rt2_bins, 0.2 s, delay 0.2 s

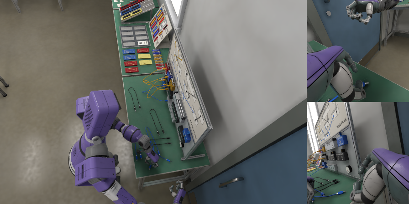R 475 -264 120, -10 86 -50, 80 37 47, 12, tips 18 28 106, 18 66 108, 6 43 74, -10 40 66. L 343 -101 45, -21 -34 -91, -82 57 -2, 12, tips 17 -28 107, 18 -66 108, 7 -44 74, -10 -41 66. Base. Camera 167 -446 1576, 17 50 -85, 98 -19 8

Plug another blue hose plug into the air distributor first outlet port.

0 128 128 128 128 128 128 223 128 128 128 128 128 128 128 128 128 128 128 128 129 129 121 143 117 131 223 128 128 128 128 128 128 128 128 128 128 128 128 128 128 128
